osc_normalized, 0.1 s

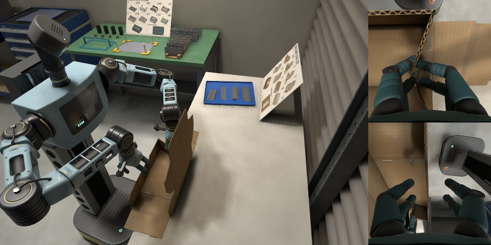R 368 -72 908, -1 16 -99, -99 -12 0, 57, tips 18 -37 131, 19 36 131, -19 37 131, -19 -37 131. L 432 142 834, 0 -2 -100, -9 100 -2, 0, tips 18 -17 116, 19 -30 134, -19 -26 134, -19 -11 113. Base. Camera 817 -522 1687, -33 66 -67, 92 40 -6

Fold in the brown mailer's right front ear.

[0.044, -0.146, -0.002, 0.120, 0.010, 0.005, -0.02, 0.000, 0.000, 0.000, 0.000, 0.000, 0.000, 0.000, 0.000, 0.000, 0.000, 0.000, 0.000, 0.000, 0.000, 0.000, 0.000, 0.000, 0.000, 1.00, 0.000, 0.000, 0.000, 0.000, 0.000, 0.000, 0.000, 0.000, 0.000, 0.000, 0.000, 0.000, 0.000, 0.000, 0.000]
